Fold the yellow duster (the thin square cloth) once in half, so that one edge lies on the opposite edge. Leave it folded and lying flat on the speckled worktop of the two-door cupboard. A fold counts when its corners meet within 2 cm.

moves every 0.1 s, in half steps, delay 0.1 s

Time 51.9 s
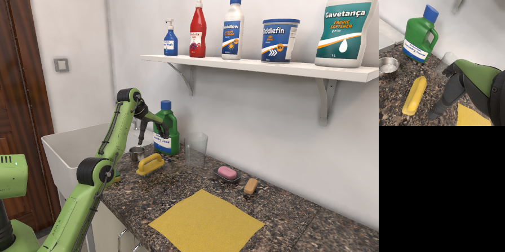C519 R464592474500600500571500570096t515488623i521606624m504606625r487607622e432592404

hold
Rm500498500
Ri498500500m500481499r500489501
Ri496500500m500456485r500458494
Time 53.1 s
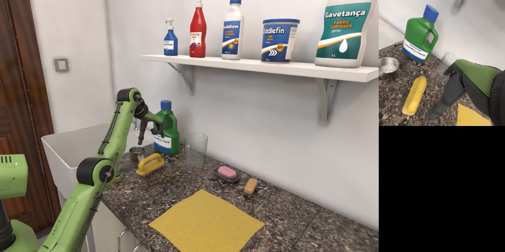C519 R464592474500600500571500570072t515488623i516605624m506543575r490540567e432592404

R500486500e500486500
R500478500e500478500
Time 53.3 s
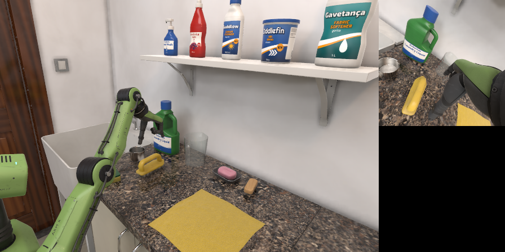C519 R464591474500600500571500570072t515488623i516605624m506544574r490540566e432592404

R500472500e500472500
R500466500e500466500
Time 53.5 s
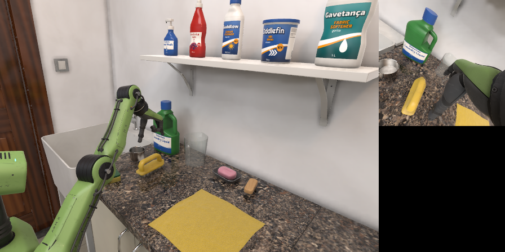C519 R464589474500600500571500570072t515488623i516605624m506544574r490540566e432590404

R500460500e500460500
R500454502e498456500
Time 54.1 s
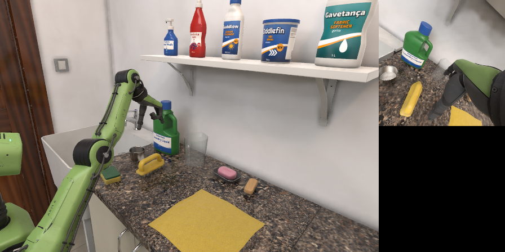C519 R464574474501600501571499570072t515488623i516605624m506544574r490540566e432576403

R501452502e500454500
R501452504e500454500
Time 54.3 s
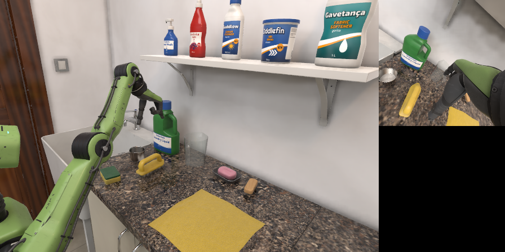C519 R464569474501600501571499570072t515488623i516605624m506544574r490540566e432571403

R499452504e500454500
R500448502e499452498
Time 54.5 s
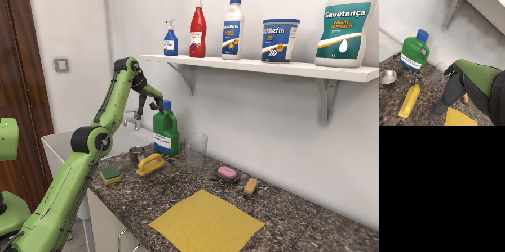C519 R464564474501600501571499570072t515488623i516605624m506544574r490540566e432566403

R500448502e499452498
R501450502e500452500
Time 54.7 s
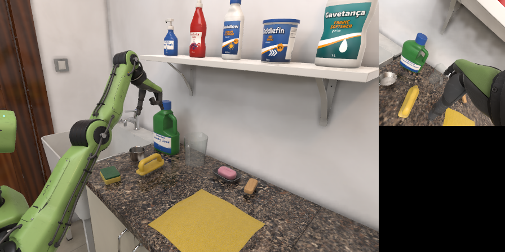C519 R464559474501600501571498570072t515488623i516605624m506544574r490540566e432561403

R501450502e500454500
R501454502e500454500
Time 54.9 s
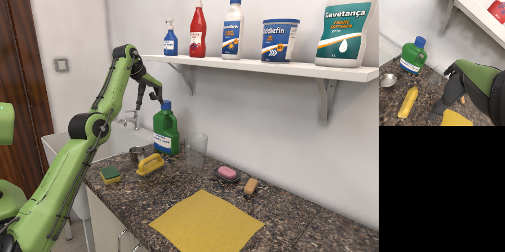C519 R464554474501600501571498570072t515488623i516605624m506544574r490540566e432556403

R501452502e500454500
R500450502e500454500
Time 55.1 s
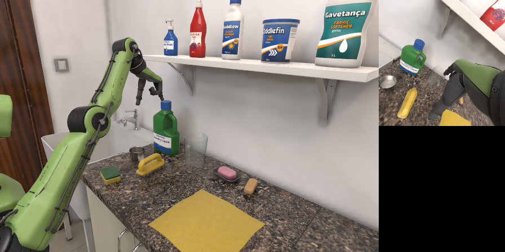C519 R464549474501600501571499570072t515488623i516605624m506544574r490540566e432551403

R500448502e498452500
R500448502e499452498
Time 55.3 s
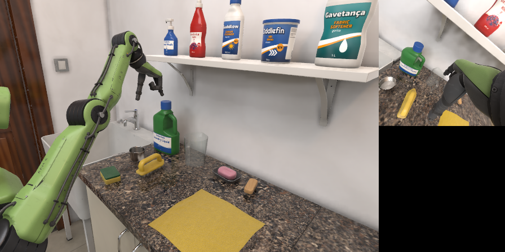C519 R464544474501600501571499570072t515488623i516605624m506544574r490540566e432546403

R501452502e500454500
R501452502e500454500
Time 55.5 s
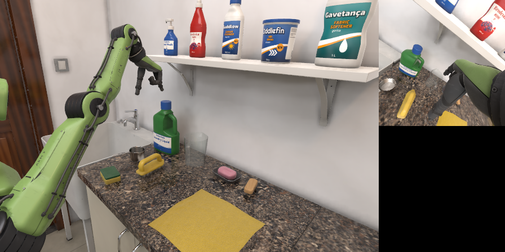C519 R464539474501600501571498570072t515488623i516605624m506544574r490540566e432541403

R501452502e500454500
R500450502e498452500
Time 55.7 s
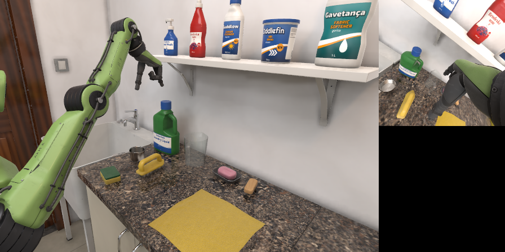C519 R464534474501600501571499570072t515488623i516605624m506544574r490540566e432536403

R500450502e498454500
R500450502e500454500
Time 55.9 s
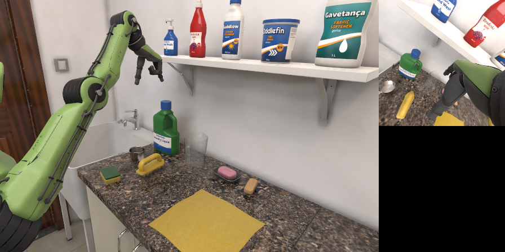C519 R464529474501600501571499570072t515488623i516605624m506544574r490540566e432531403

R501452502e500454500
R501450502e498452500
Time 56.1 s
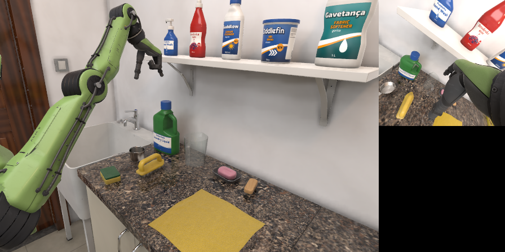C519 R464524474501600501571499570072t515488623i516605624m506544574r490540566e432526403

R501450502e500452500
R500450502e500454500
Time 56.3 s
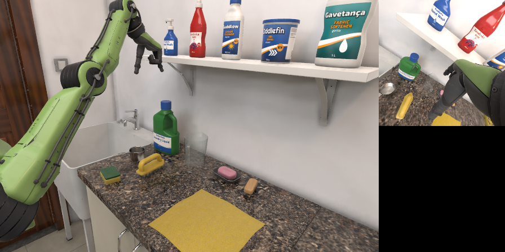C519 R464519474501600501571499570072t515488623i516605624m506544574r490540566e432521403

R500452502e500454500
R500450502e498452500
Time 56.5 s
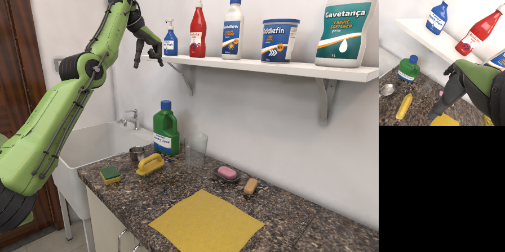C519 R464514474501600501571499570072t515488623i516605624m506544574r490540566e432516403

R500448502e499452498
R500450502e500454500
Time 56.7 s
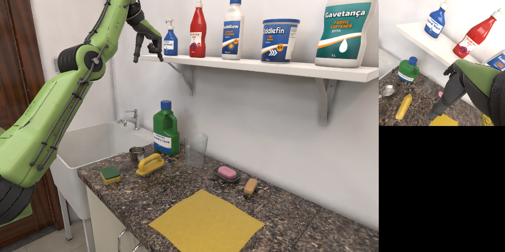C519 R464509474501600501571499570072t515488623i516605624m506544574r490540566e432511403

R501452502e500454500
R501454502e500454500
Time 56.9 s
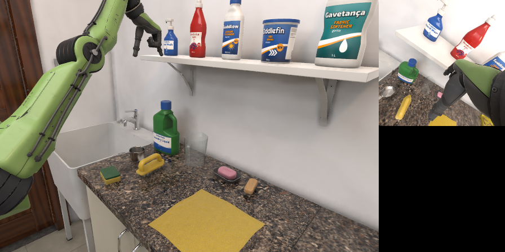C519 R464504474501600501571499570072t515488623i516605624m506544574r490540566e432506403

R501454502e500454500
R500460500e501458502
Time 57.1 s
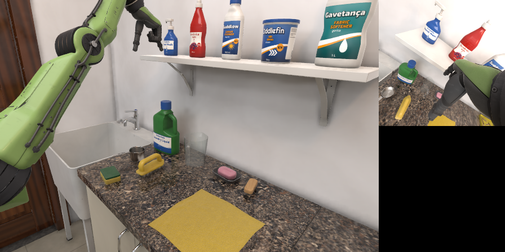C519 R464499474501600501571499570072t515488623i516605624m506544574r490540566e432501403

R500468500e501464502
R500476502e500474500
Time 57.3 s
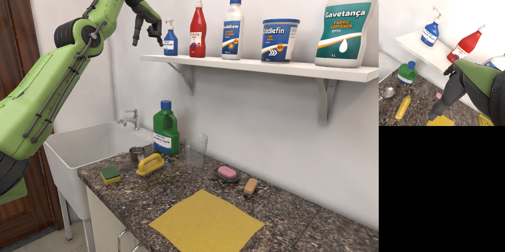C519 R464495474500600500571500570072t515488623i516605624m506544574r490540566e432497403

R500482500e500482500
R500488500e500490500
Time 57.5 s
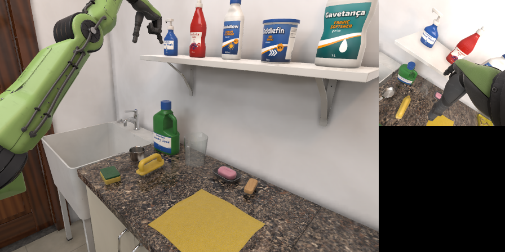C519 R464493474500600500571500570072t515488623i516605624m506544574r490540566e432494404

hold
hold
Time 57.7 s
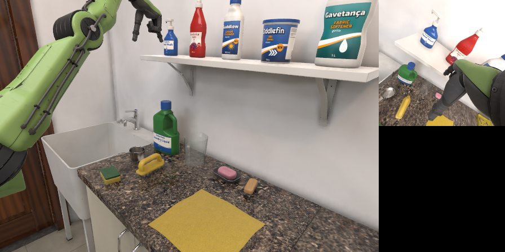C519 R464492474500600500571500570072t515488623i516605624m506544574r490540566e432492404

hold
R497486503505494497500t500505501i499495501
R494474507510488492500t500512501i499489501
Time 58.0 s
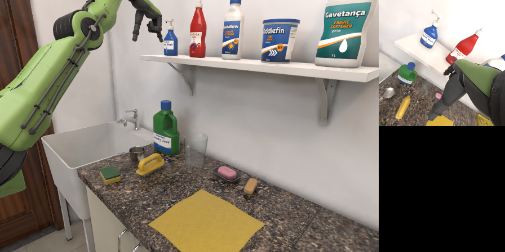C519 R464492474500600500571500570072t515488623i516605624m506544574r490540566e432492404

R496466507517484488500t500512501i500489501
R497466505520482484500t500513500i500487500
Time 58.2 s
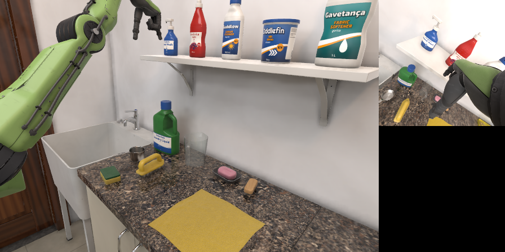C519 R464490475503600504568495573064t515493624i515600625m506544574r490540566e434495405

R500472498522482485500t500512500i500487500
R504482493524482485500t500513500i500487500
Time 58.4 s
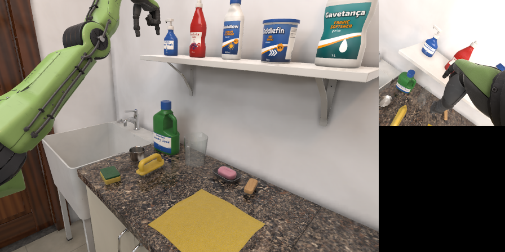C519 R463486476508599512563486577052t515501624i515592625m506544574r490540566e436499407

R510494486524486487500t500513500i500487500
R517506481521488489500t500512500i500488500
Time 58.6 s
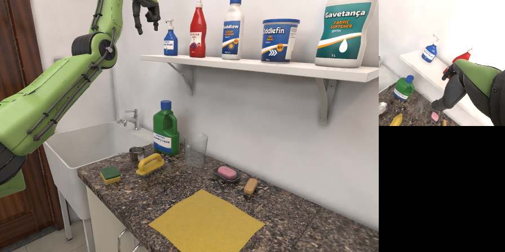C519 R464483476512597521557476579040t515509624i515583625m506544574r490540566e440506410

R523522475521492491500t500510500i500495500
R528536470522494493500t500503500i500495500
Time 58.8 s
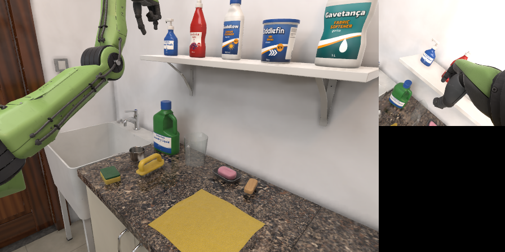C519 R466484474515594529552467579029t515516624i515576625m506544574r490540566e443513413

R535554465520498495500t500502500
R542570463519502498500
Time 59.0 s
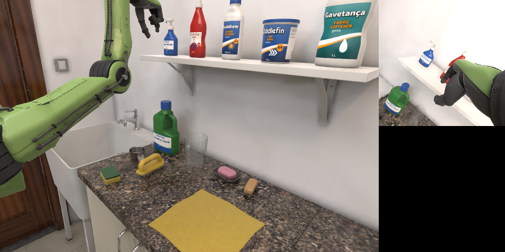C519 R469487472517591538549459577023t515521624i515574625m506543574r490540566e447523415

R542584461516504502500t500512498i501488498m500500498r500500498
R542594461512508503500t500504499i500496499m501500500r500500499
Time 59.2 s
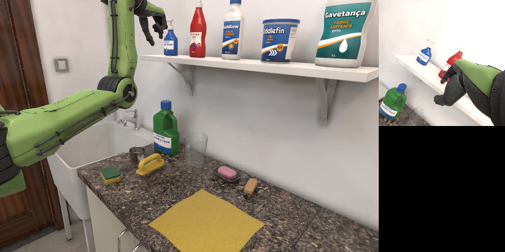C519 R473494468518588544549453574022t515521624i515572625m506543574r490540566e451534416

R541598461509508504500t501512497i501488497m500500498r500500498
R536598461507510506500t500495501i499506501m500500501r500500501
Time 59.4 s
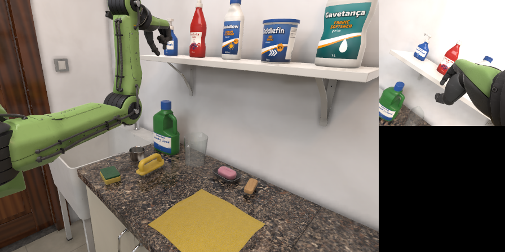C519 R477504464518586548551450570012t515528623i516565624m506543573r490540565e453547415

R532600462504510507500
R530600462502512509500m500500502
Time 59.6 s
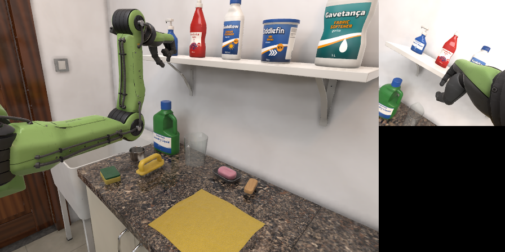C519 R481514460519584550554448566008t516530623i516563623m506543573r490540565e455558413

R526600461500512510500
R522602462498512510500
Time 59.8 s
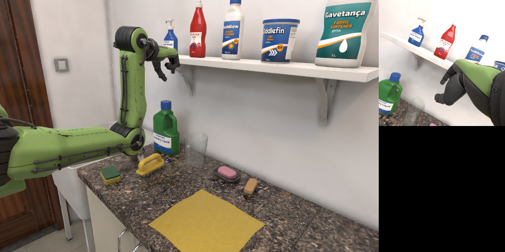C519 R484525456518584551558449563018t515524624i515570625m506543574r490540566e455569410

R518602461498512510500
R516602461496512509500
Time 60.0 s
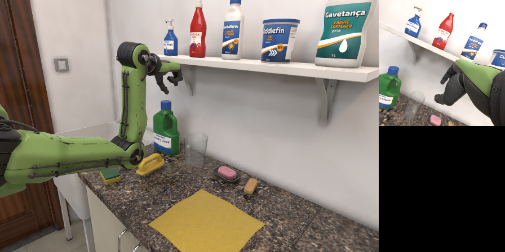C519 R487535452518585550563451561020t515523624i515571625m506543574r490540566e455578407

R512602458495512511500
R509600457493512513500
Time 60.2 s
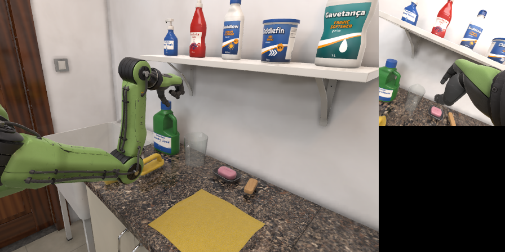C519 R488546448517586548567454559020t515523624i515571625m506543574r490540566e454588402

R507600456493512513500
R503600455493512513500
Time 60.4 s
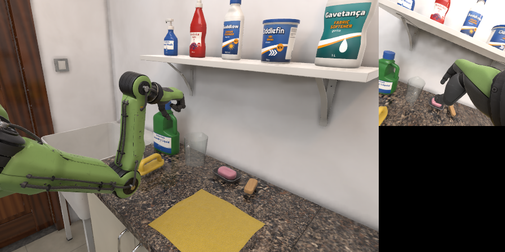C519 R489557443515588546571458556020t515523624i515571625m506543574r490540566e452596397

R499600452491512512500
R497598452491512512500
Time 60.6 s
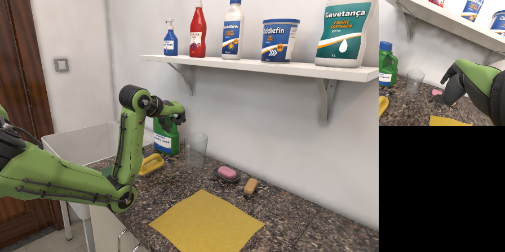C519 R489568439513589543576463554020t515523624i515571625m506543574r490540566e450604390

R493598451491512512500
R492596449488512514500
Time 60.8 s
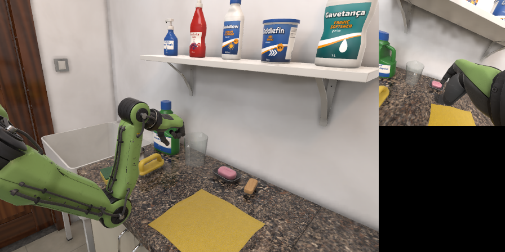C519 R489578433511591540579468552020t515523624i515571625m506543574r490540566e447611383

R488594448488512514500
R485594445488512514500
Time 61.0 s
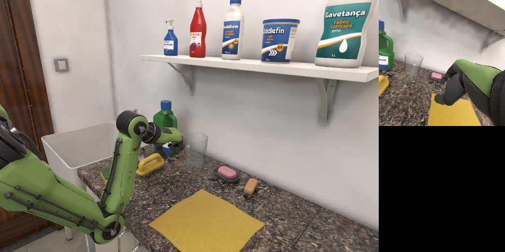C519 R488588428509593536583474549020t515523624i515571625m506543574r490540566e444617376

R481594444486512513500
R481590442486512513500
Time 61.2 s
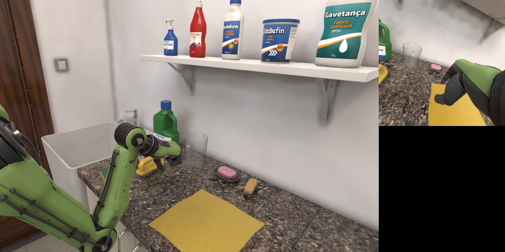C519 R486598422505595532586479546020t515523624i515571625m506543574r490540566e440622368

R477588441486512515500
R475582440486512513500
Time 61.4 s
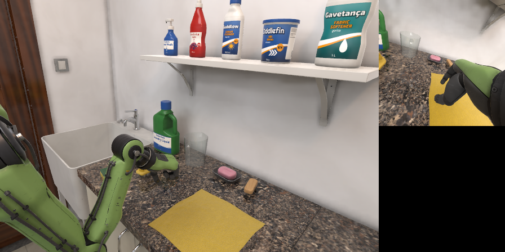C519 R484608416502596527589486543020t515523624i515571625m506543574r490540566e436626359

R478568447487510511500
R483552459490506508500
